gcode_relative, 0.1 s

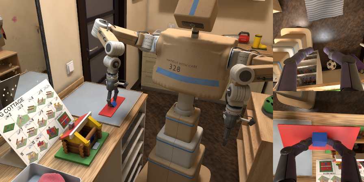R 362 -305 197, 0 0 -100, 98 17 -1, 29, tips 0 -20 145, 0 25 146. L 374 290 205, 0 0 -100, 100 4 0, 24, tips 0 20 146, 0 -20 147. Base. Camera 1226 307 841, -77 -42 -48, -49 87 3

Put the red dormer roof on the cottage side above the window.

T1 G91 G1 X2.3 Y3.8 Z2.9 A0.0 B0.0 C0.0 S13.7
T2 G91 G1 X0.0 Y0.0 Z0.0 A0.0 B0.0 C0.0 S24.2
